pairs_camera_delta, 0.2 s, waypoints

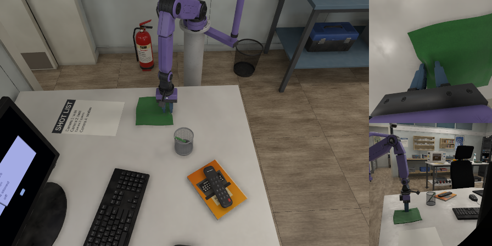R -81 -67 1201, -1 61 79, -100 0 -1, 24. Camera 924, 1 -61 -79

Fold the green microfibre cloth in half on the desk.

position x=+0 y=+0 z=+2 grip=-3
